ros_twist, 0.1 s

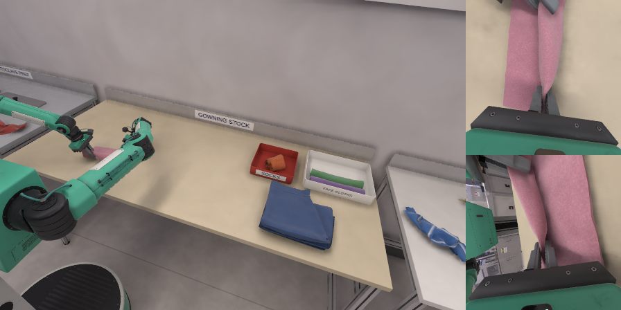R 610 -51 26, -79 20 -58, 61 6 -79, 9. L 576 108 29, 20 -26 -95, -98 -9 -19, 8. Base. Camera -225 -852 901, 76 18 -62, 28 -96 7

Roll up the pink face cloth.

right_twist: {linear: {x: -0.036, y: -0.004, z: 0.039}, angular: {x: 0.00, y: 0.00, z: 0.00}}
right_gripper: {position: 0.022}
left_twist: {linear: {x: 0.000, y: 0.000, z: 0.000}, angular: {x: 0.00, y: 0.00, z: 0.00}}
left_gripper: {position: 0.007}
cmd_vel: {linear: {x: 0.000, y: 0.000}, angular: {z: 0.00}}
